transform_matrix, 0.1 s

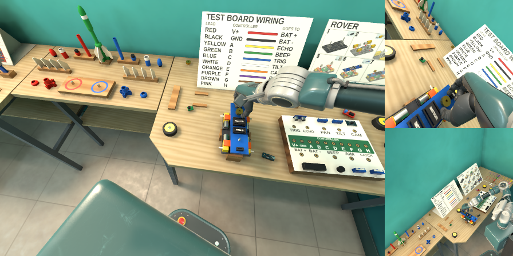R 508 56 883, -1 -1 -100, 69 73 -2, 18, tips 14 24 124, 15 70 126, 7 43 72, -10 40 64, -21 39 57. Base. Head 28 58. Camera 114 30 1346, 46 25 -85, 48 -88 0
matrix: -0.727 0.686 -0.009 0.508 0.686 0.727 -0.015 0.056 -0.004 -0.017 -1.000 0.883; gripper: 0.018; thumb: 0.014 0.024 0.124; index: 0.015 0.070 0.126; middle: 0.007 0.043 0.072; ring: -0.010 0.040 0.064; little: -0.021 0.039 0.057
base: 0.000 0.000 0.000
head: 0.495 1.017

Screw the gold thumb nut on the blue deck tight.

matrix: -0.883 0.470 -0.007 0.510 0.470 0.883 -0.006 0.056 0.003 -0.009 -1.000 0.884; index: 0.015 0.069 0.125; middle: 0.006 0.043 0.073; ring: -0.010 0.040 0.066; little: -0.021 0.039 0.059
base: 0.000 0.000 0.001
